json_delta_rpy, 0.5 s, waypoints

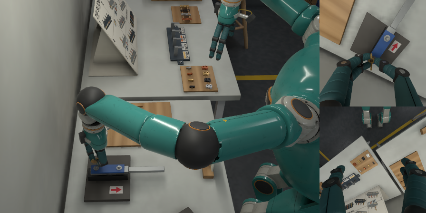R 368 -53 241, 0 0 -100, 0 100 0, 126, tips 0 -75 146, 12 74 147, -12 74 147. L 533 452 89, 3 -2 -100, -85 53 -4, 5, tips 0 11 145, 12 -11 146, -12 -11 146. Camera 79 996 971, 32 -65 -69, -88 -47 3

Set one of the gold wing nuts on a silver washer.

{"right": {"position": {"x": -0.1, "y": 0.1, "z": 0.2}}, "left": {"position": {"x": 0.6, "y": 9.0, "z": -6.8}, "rotation": {"roll": 0.2, "pitch": -0.2, "yaw": 1.0}, "grip": 0.00, "thumb": {"thumb_x": 0.0, "thumb_y": -9.3, "thumb_z": -4.0}, "index": {"index_x": 0.0, "index_y": 7.9, "index_z": -2.9}, "middle": {"middle_x": 0.0, "middle_y": 8.2, "middle_z": -2.9}}}
